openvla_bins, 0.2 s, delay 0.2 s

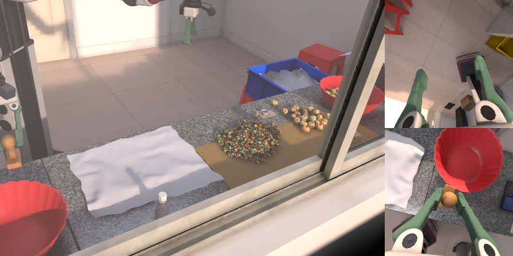R -423 34 824, 19 96 20, -82 27 -50, 24. L -10 -359 1407, -7 83 56, -23 53 -82, 100. Camera 1433, 8 -83 -56

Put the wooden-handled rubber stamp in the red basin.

136 148 99 127 133 131 47 128 128 128 128 128 128 255
